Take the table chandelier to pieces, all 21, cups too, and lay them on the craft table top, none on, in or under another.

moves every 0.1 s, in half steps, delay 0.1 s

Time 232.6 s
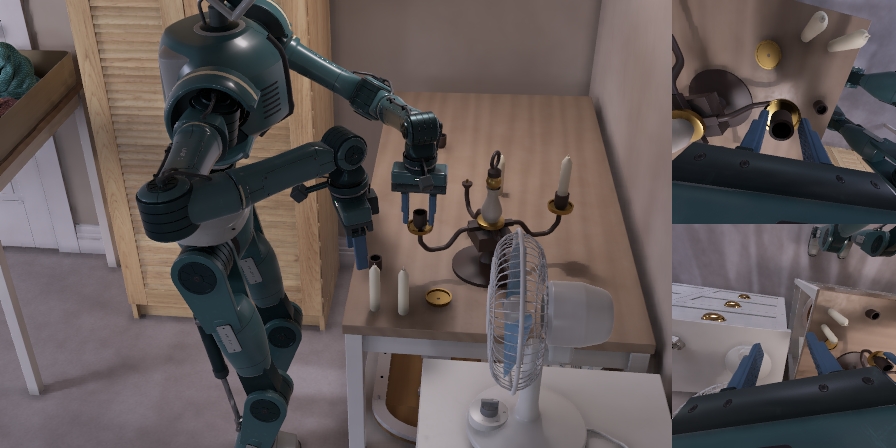C533 R502718560510600500477502597060e431668524 L536744627499600500402499518042e513705697

L498500501498538501500
L499500502498562501500
L501500502500584500500
L500498500500596500500e512474507
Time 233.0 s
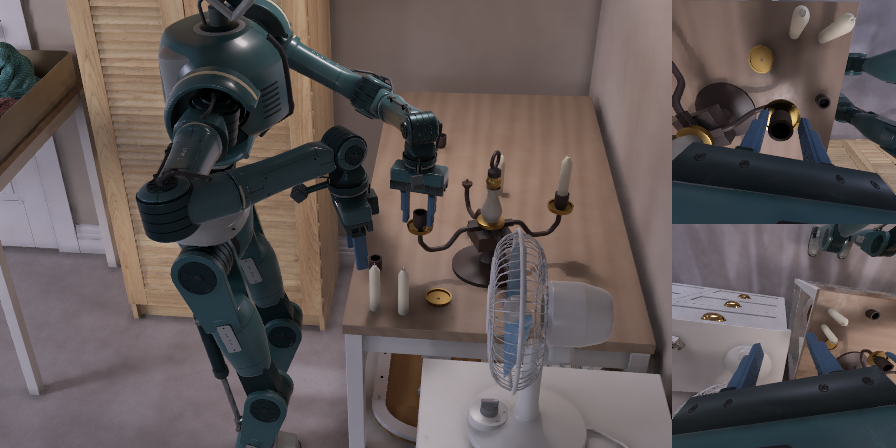C533 R502718560510600500477502597060e431668524 L535744627499600499410499543042e514704699

L499498498500604500500e512474507
L500500500500604500500e512478507
L501500502500606500500e510480506
L502498501500606500500e508480506
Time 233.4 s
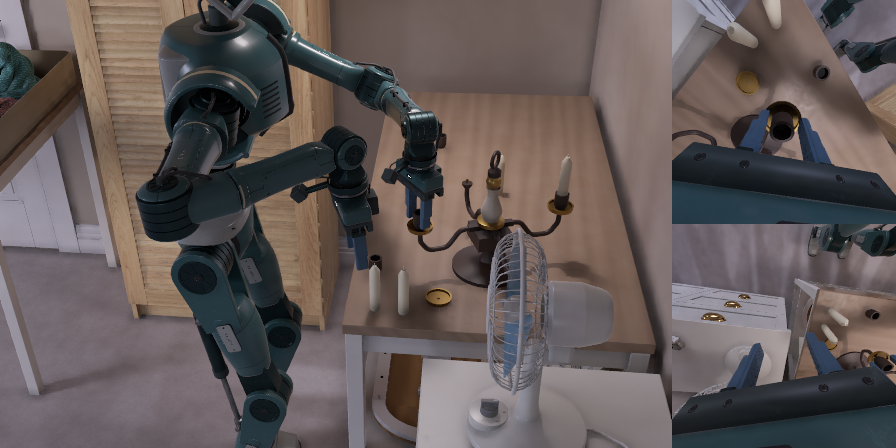C533 R502718560510600500477502597060e431668524 L535744627499600500471499596042e517698700

L500500500500608500500e507480504
L500500500500608500500
L500498500500606500500
L500500500500606500500
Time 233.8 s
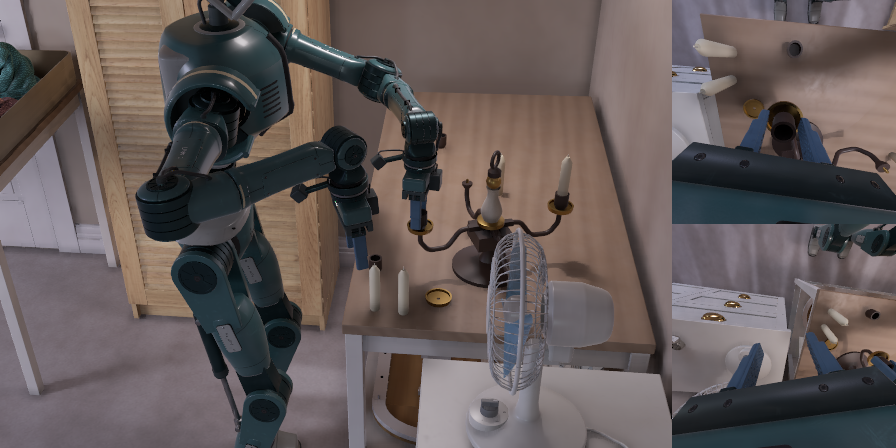C533 R502718560510600500477502597060e431668524 L534744627500600501547499588042e518694701

L500500500500608500500
L500500500500606500500
L500500500500604500500
L500502500500606500500e506480500
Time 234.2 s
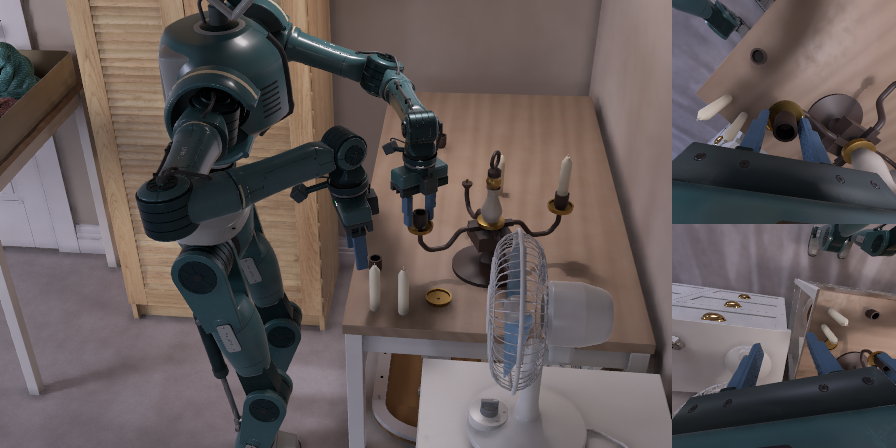C533 R502718560510600500477502597060e431668524 L534744628500600501596499529042e519692701

L500500500500608500500
L500498500500606500500
L500500500500606500500
L500500500500604500500
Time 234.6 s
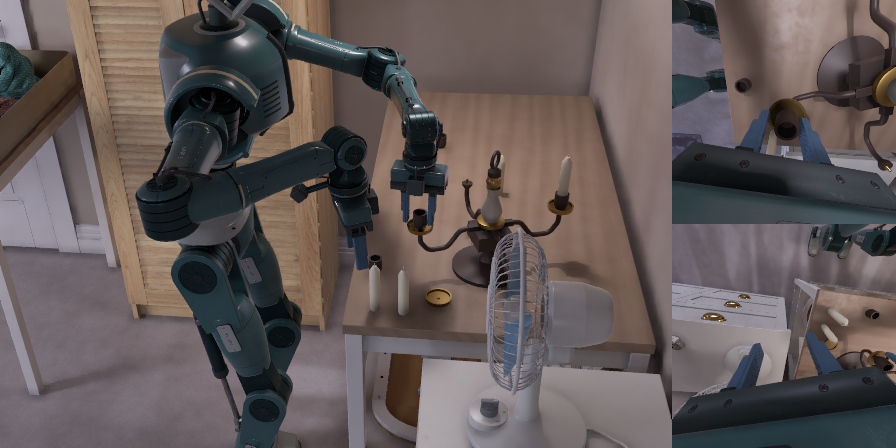C533 R502718560510600500477502597060e431668524 L534744628501600500592500461042e520689702

L500500500500606500500
L499500498500608500500
L500500500500606500500e504484499
L500500500500606500500e504482501
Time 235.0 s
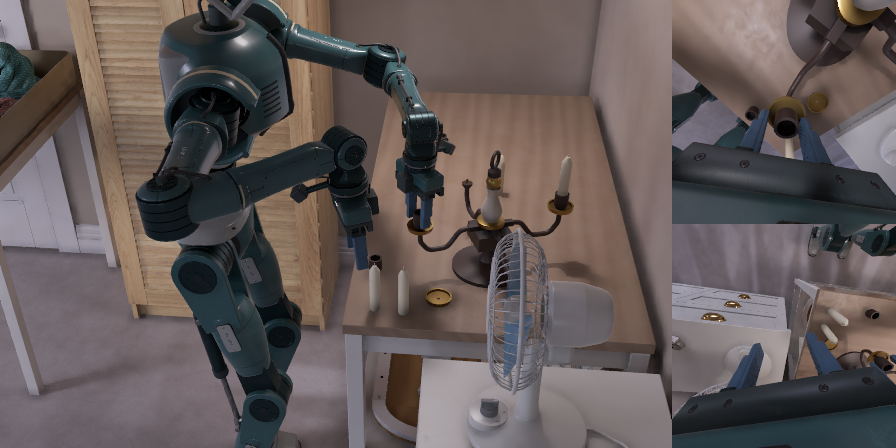C533 R502718560510600500477502597060e431668524 L534744628501600500529500404042e520686701

L500500500500606500500
L500500500500606500500
L500500500500606500500
L500500500500596500500
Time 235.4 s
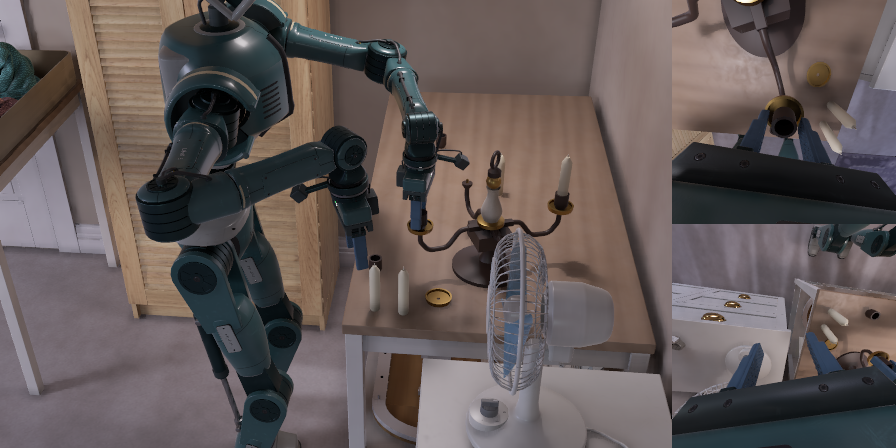C533 R502718560510600500477502597060e431668524 L535744629500600499463500407042e521684701

L500500500500580500500
L500500500500558500500
L500500500500538500500
L500500500500518500500
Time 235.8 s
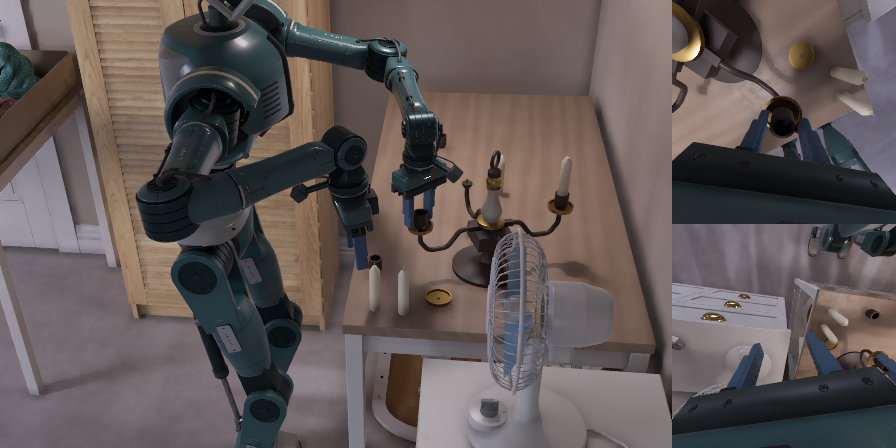C533 R502718560510600500477502597060e431668524 L535744628500600500415500447042e521683701

hold
hold
L500500500498500501496
hold
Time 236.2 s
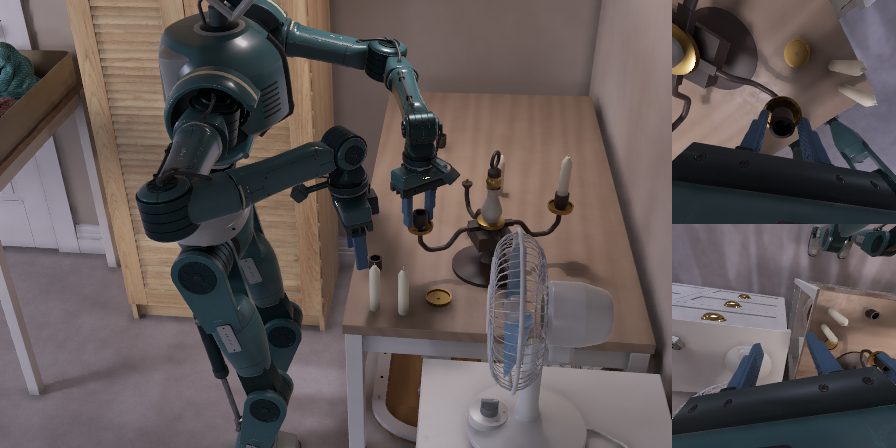C533 R502718560510600500477502597060e431668524 L535744628500600499413500451040e521683701

L500500500500500500496
hold
L499500498500500500496
hold
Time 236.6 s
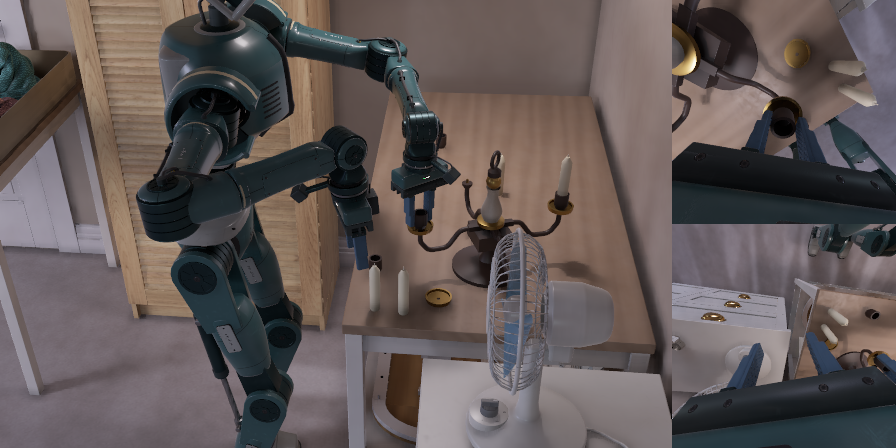C533 R502718560510600500477502597060e431668524 L536744629500600499413500451031e521683702

L495500497500500500496
hold
L495500497
L495500497499500502506
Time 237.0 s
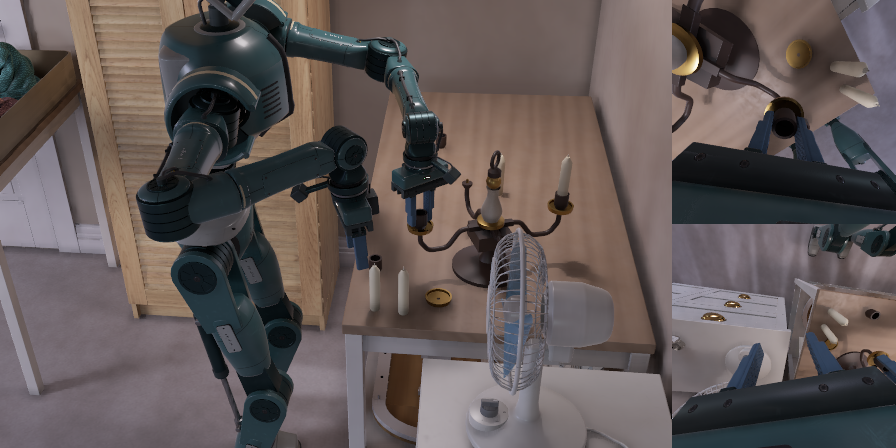C533 R502718560510600500477502597060e431668524 L536744629501600500413501451030e521683701

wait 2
L495500497499484502500e500494500
L495500497499464502500
L495500497499438502500
L496500499499416502500
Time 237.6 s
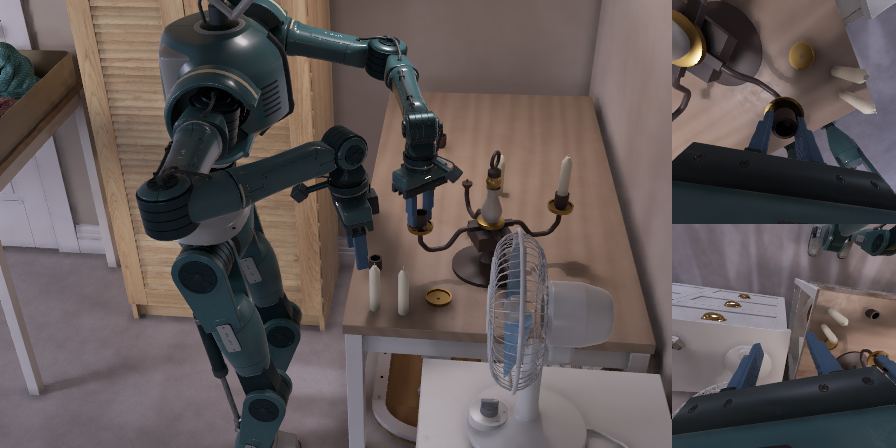C533 R502718560510600500477503597060e431667524 L536744629501600499423501436029e521683701

L496500499499402502500
L496500499499396502500
L496500499499394502500e500506500
L496500501501392502500
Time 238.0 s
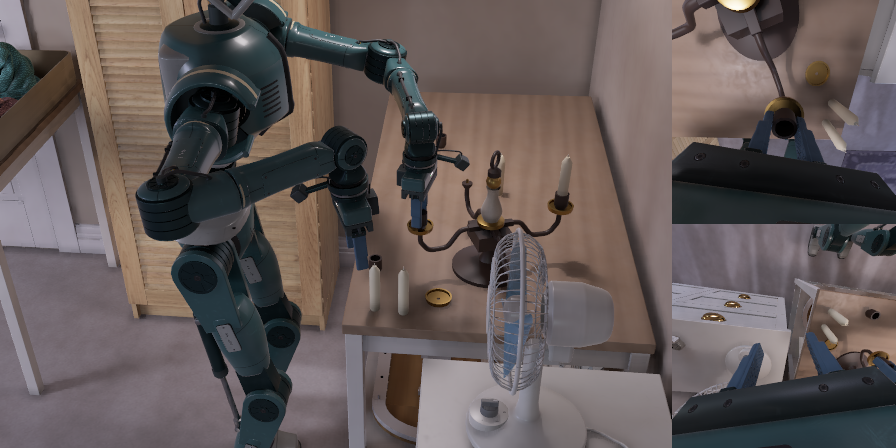C533 R502718560510600500477502597060e431668524 L535744629502600499484499401029e521685702

L498500501501394502500
L498500501501392502500
L498500501501392502500
L498500501501392502500e498508499
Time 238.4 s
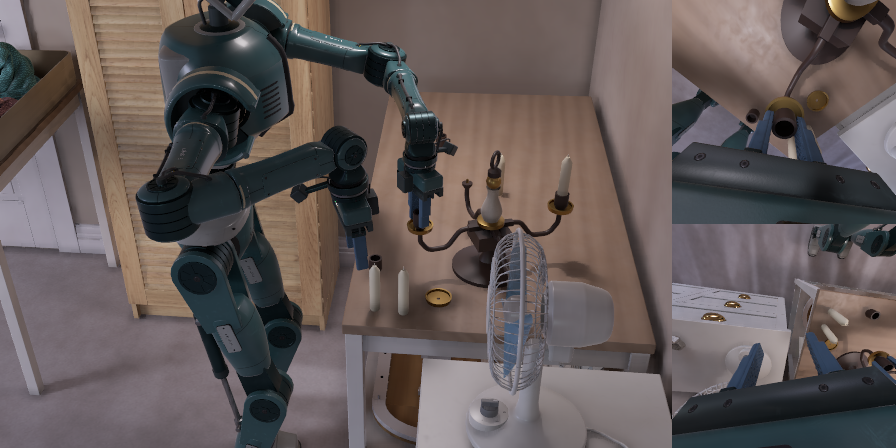C533 R502718560510600500477502597060e431668524 L535744628502600500559499419029e520688702

L496500501501394502500
L496500501501394502500
L494500502501392504500
L494500502501394504500
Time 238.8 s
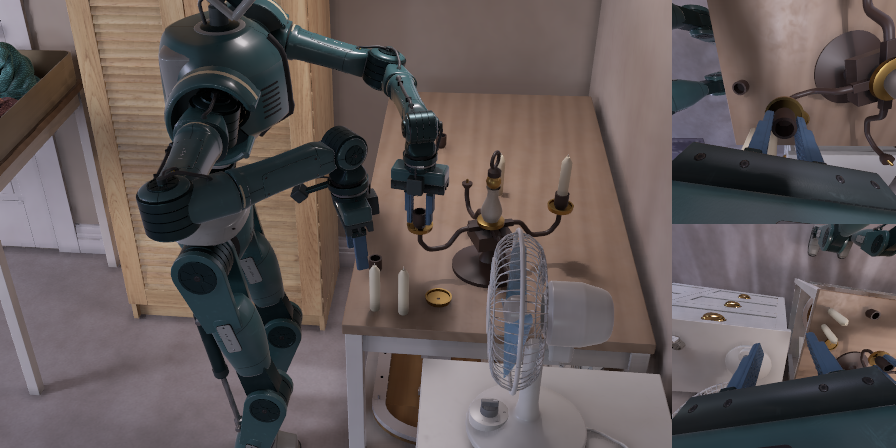C533 R502718560510600500477502597060e431668524 L535744628502600500599498484029e520690702

L494502500501394504500e496512495
L492502500501396504500e496510495
L492500500499396504500e495514495
L491500498499394504500e493518496
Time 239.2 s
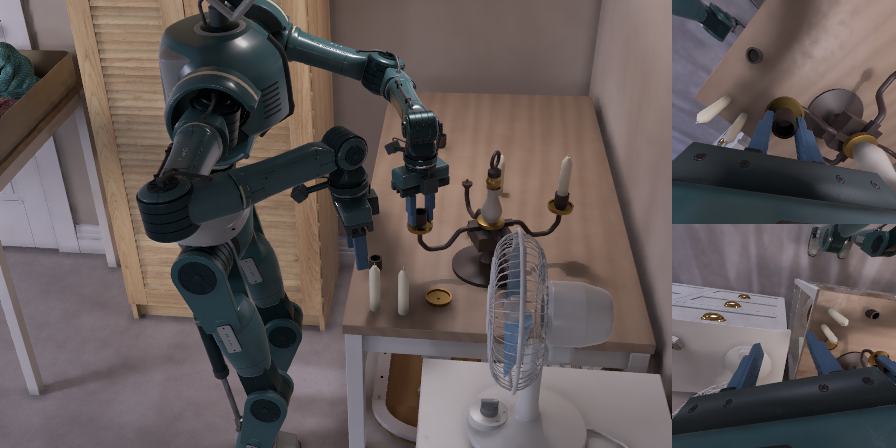C533 R502718560509600500477502597060e431668524 L535744627502600501586498550029e519692701

L491502498499392504500e493520496
L489502499499394504500e493520496
L489500497499394504500e493520496
L489500497499396502500e490520494
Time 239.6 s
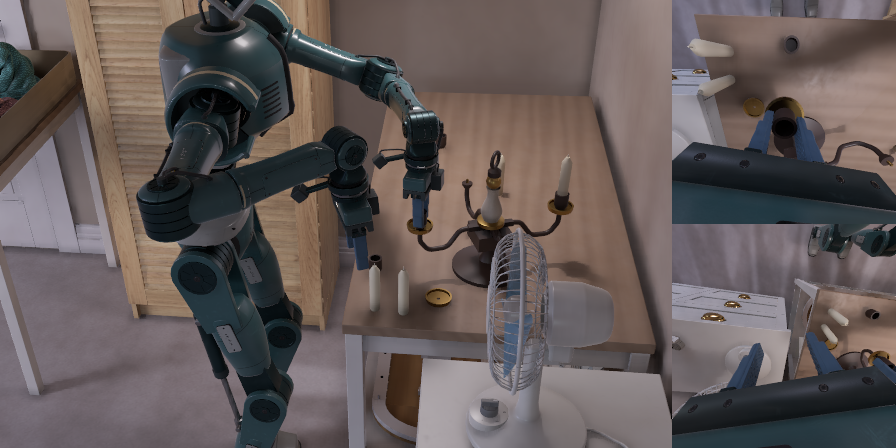C533 R502718560509600500477502597060e431668524 L536744627501600501525499597029e518695701

L489500497499394502500e490522494
L491500496499394502500e490522494
L491500496499396502500e490522492
L491502496499398502500e487522491
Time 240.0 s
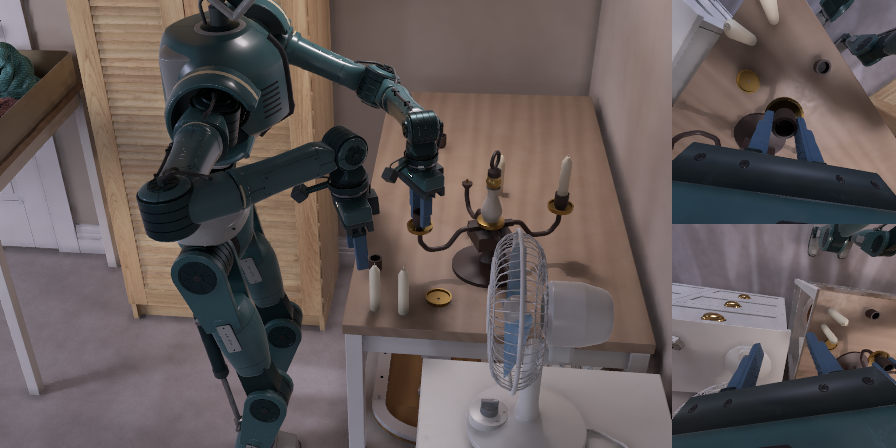C533 R502718560509600500477502597060e431668524 L536744628500600500442500581029e516700700

L491502496499406502500e487520491
L491502496499422504500e489518491
L491502496501442504500
L493502498501464504500
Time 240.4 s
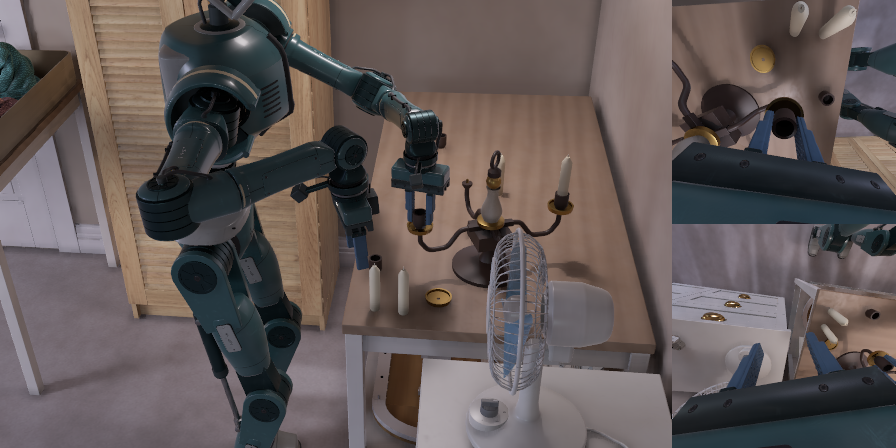C533 R502718560509600500477502597060e431668524 L537744628501600499405501530029e514704699

L493502498501482504500
hold
hold
L493502498501502504514
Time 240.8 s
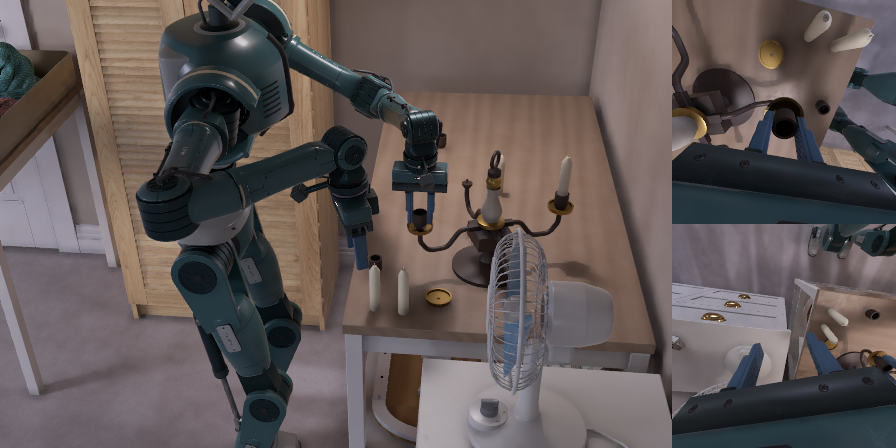C533 R502718560509600500477502597060e431668524 L537744628501600499402501518029e513704698

L493502498501502504513
L496500499
hold
hold
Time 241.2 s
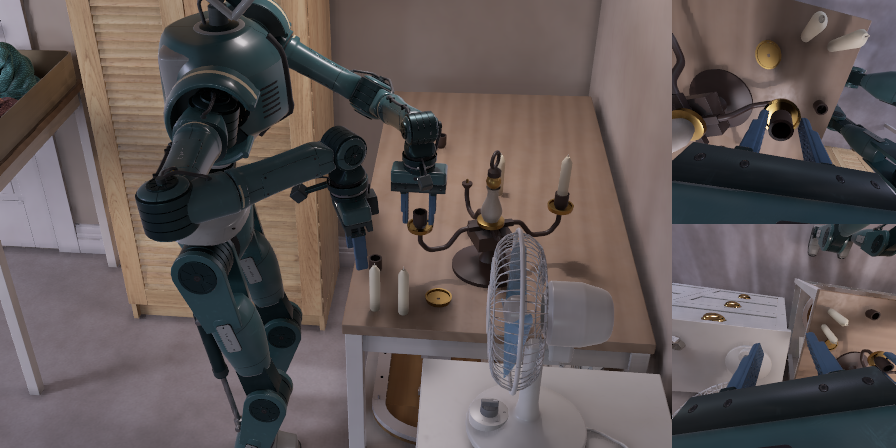C533 R502718560510600500477502597060e431668524 L535744628500600500402500518042e513704698

hold
hold
L500500500500516500500
L500500500500538500500
L500500500500562500500
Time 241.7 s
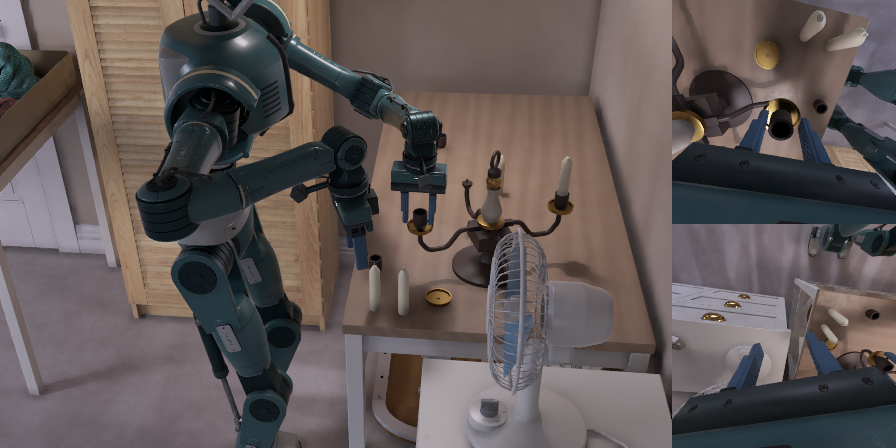C533 R502718560510600500477502597060e431668524 L535744628499600500404499526042e513704698

L500500500498582501500
L500498500498596501500e513478511
L500498500500604500500e515474508
L502498499500606500500e512476505
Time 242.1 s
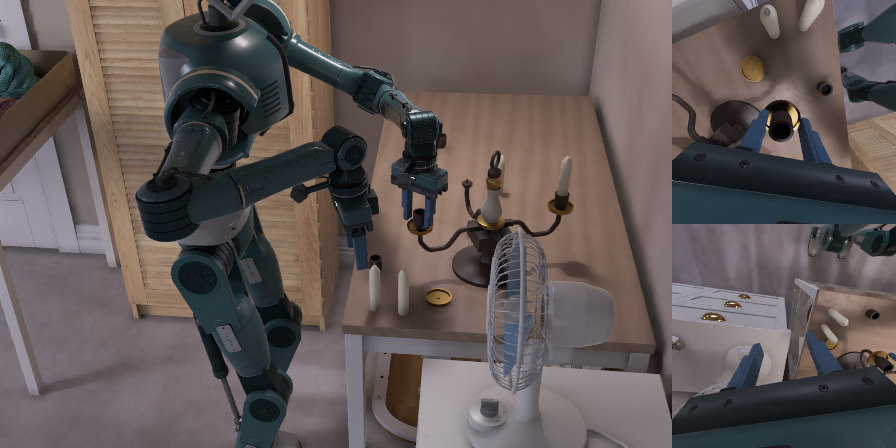C533 R502718560510600500477502597060e431668524 L535744627499600500437500578042e516699700

L501500502500604500500e508480506
L500500500500604500500e507482504
L500500500500606500500e507482502
L499500498500608500500e507482502
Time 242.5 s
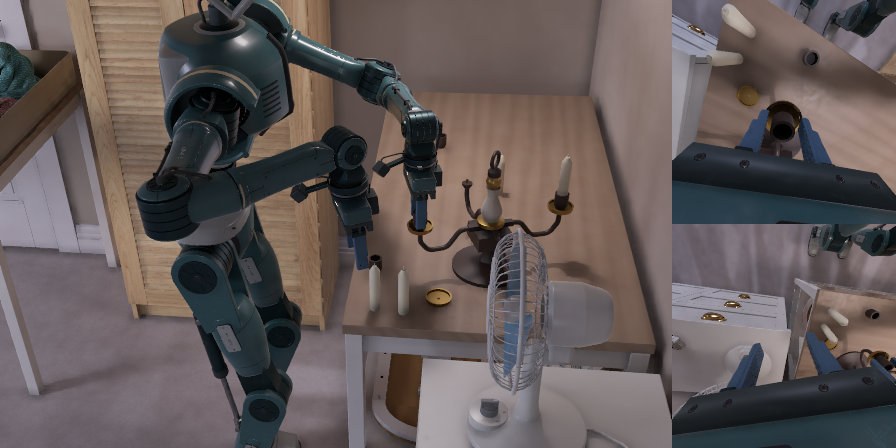C533 R502718560510600500477502597060e431668524 L535744627499600501510499600042e518695701

L500498500500608500500e507482502
L500500500500606500500e507484502
L500500500500606500500e507484502
L501500502500606500500e504484501
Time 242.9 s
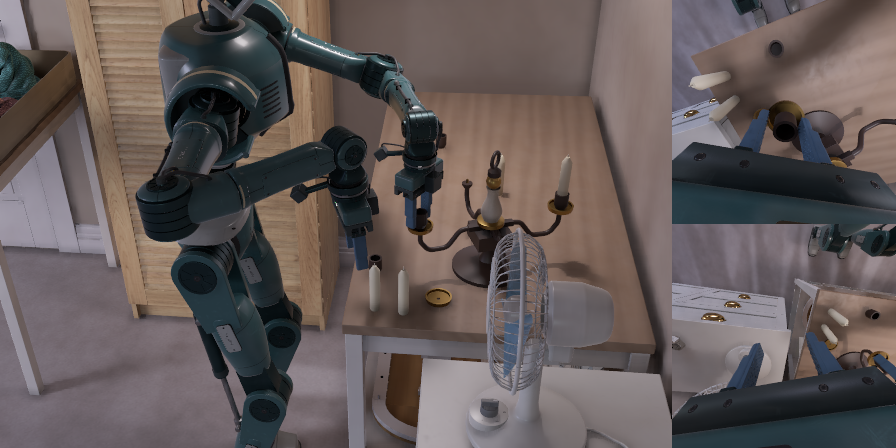C533 R502718560510600500477502597060e431668524 L534743627500600501571500570042e519693701

L501500502500606500500e504486501
L500500500500606500500e504486501
L500500500500606500500e504488499
L500498500500608500500e504486499
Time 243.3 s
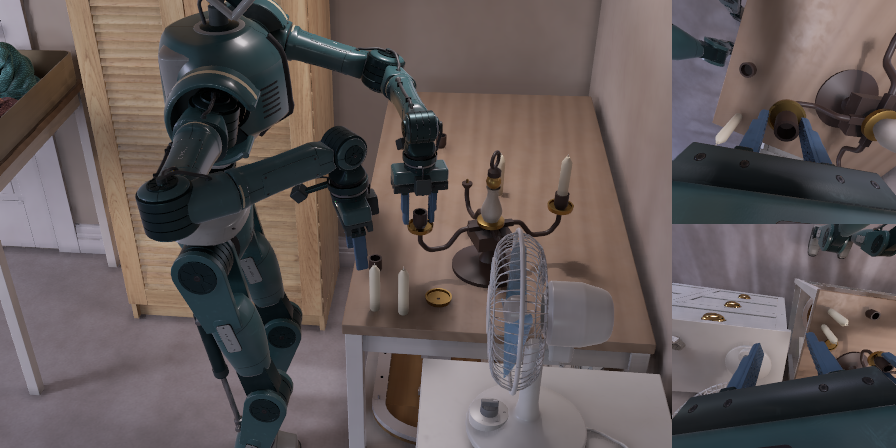C533 R502718560510600500477502597060e431668524 L534744628501600501600499491042e520689702

L502500499500608500500e504486499
L500502500500606500500
L499500498500606500500
L500498500500604500500
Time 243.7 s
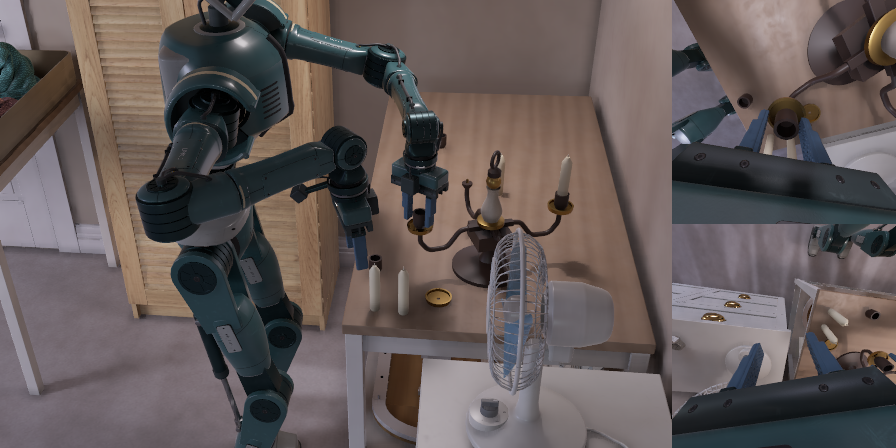C533 R502718560510600500477502597060e431668524 L534744628501600500570500429042e520687701

L500500500500606500500
L500500500500606500500
L500500500500606500500e502486501
L500500500500606500500e502484501
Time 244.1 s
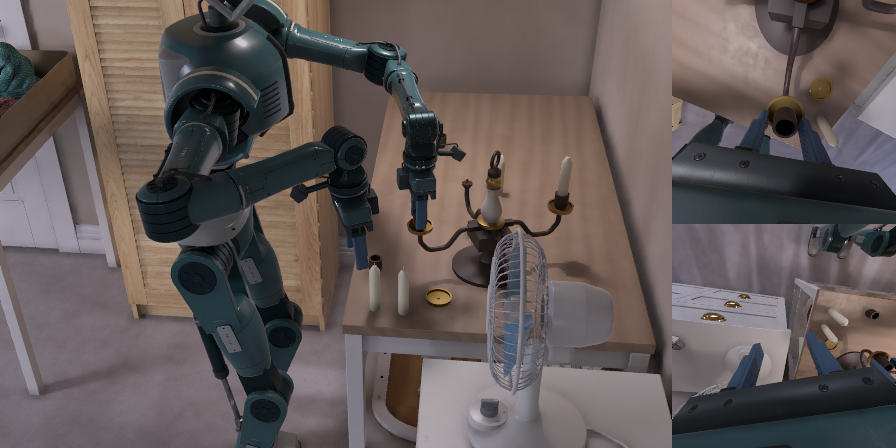C533 R502718560510600500477502597060e431668524 L535743629501600500491500400042e521685701

L500500500500606500500e502488501
L498500501500594500500e501494502
L498500501500580500500e501494502
L500500500500558500500
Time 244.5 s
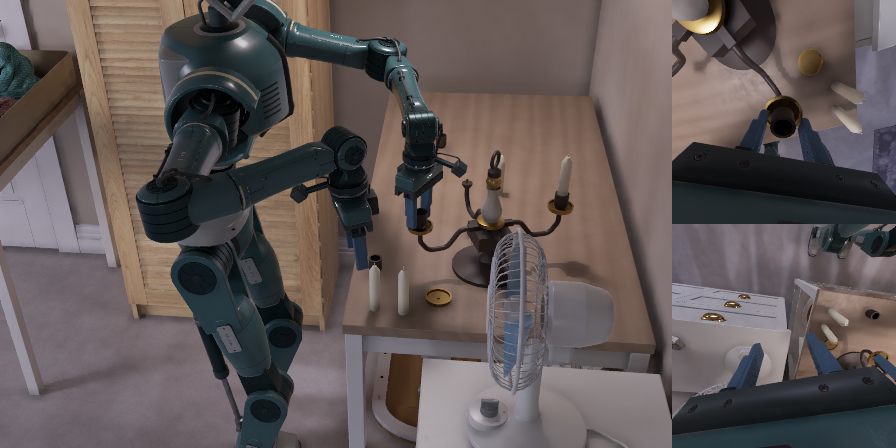C533 R502718560510600500477502597060e431668524 L535743628500600499427500431042e521682701

L502502499500536500500
L502500499500518500500
hold
hold
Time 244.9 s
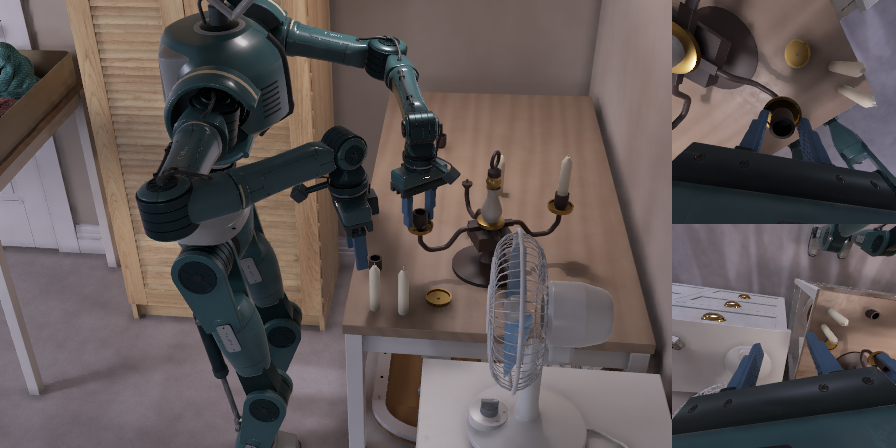C533 R502718560510600500477502597060e431668524 L536744628500600499413500451042e521682701

L500500500500500500496
hold
L500500500500500500496
L500500500500498500496
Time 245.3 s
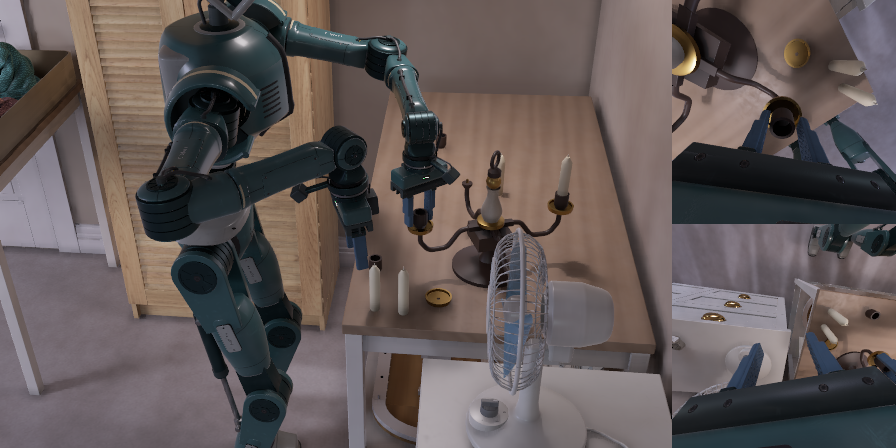C533 R502718560510600500477502597060e431668524 L536744628500600499413500451037e521682701

L500500500500498500496
L498500499498500501496
L498500499498500501496
L495498497501500502496
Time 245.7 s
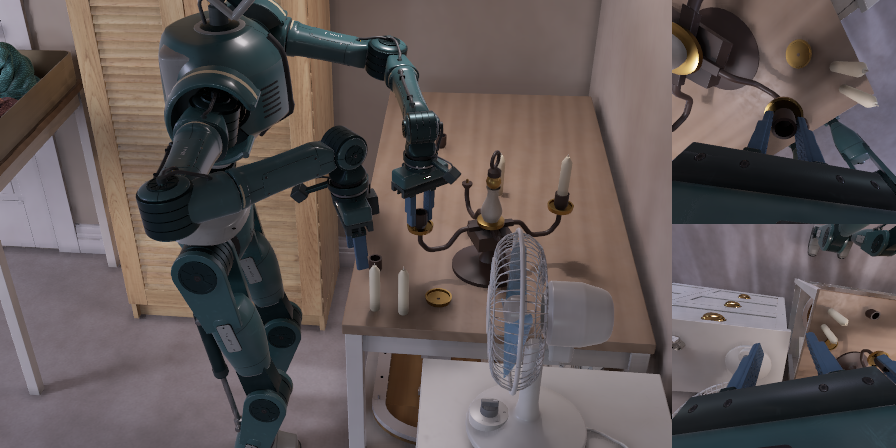C533 R502718560510600500477502597060e431668524 L536744629501600499413500450030e521682702

hold
L495500497498502501496
L495500497498502501500
hold
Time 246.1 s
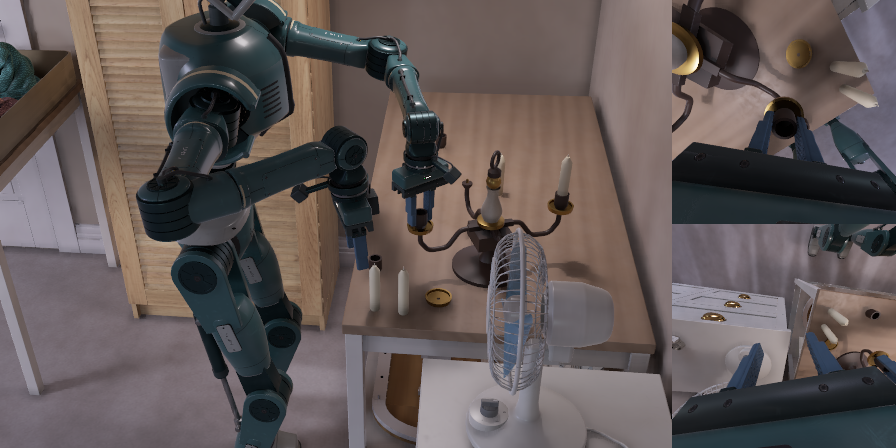C533 R502718560510600500477502597060e431668524 L536744629501600499413500451029e521682702

hold
L495498497499484502500
L493498498499462502500
L493500498499438502500
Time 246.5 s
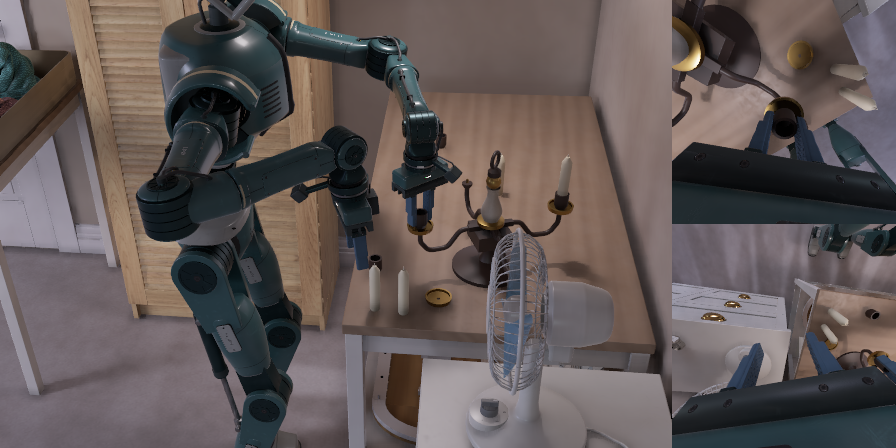C533 R502718560509600500477502597060e431668524 L536744629501600499417500444029e521682702

L495500497501418502500
L496500499501402502500e499504498
L496500499498396501500
L496500499498392501500
